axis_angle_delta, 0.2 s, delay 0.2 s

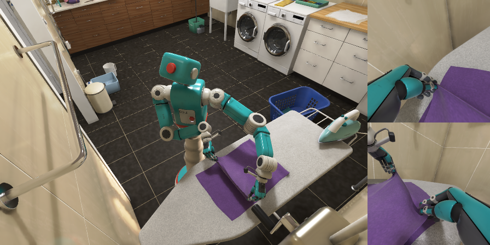R 274 186 944, 37 61 -70, 93 -24 28, 0, tips 9 28 83, 17 33 83, 2 33 85, -8 28 81, -17 30 72. L 436 349 946, 16 -46 -87, -94 -33 1, 0, tips 10 -30 82, 14 -36 84, 2 -29 83, -8 -29 81, -18 -30 72. Camera 816 242 1771, -65 -24 -72, -25 96 -9

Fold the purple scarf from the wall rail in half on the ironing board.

right position: 2.3 -2.1 -1.3; rotation: -0.17 0.41 -0.90 17.4; thumb: 0.3 1.4 -0.5; index: -0.4 -0.9 -0.4; middle: 0.1 -0.7 -0.4; ring: 0.0 0.1 0.0; little: 0.0 0.0 0.0
left position: 2.5 -1.9 -1.4; rotation: -0.12 -0.17 -0.98 2.7; gripper: 0.0; thumb: 0.1 -1.3 -0.5; index: -0.1 0.9 -0.3; middle: 0.1 0.3 -0.2; ring: 0.0 -0.1 0.0; little: 0.0 0.0 0.0
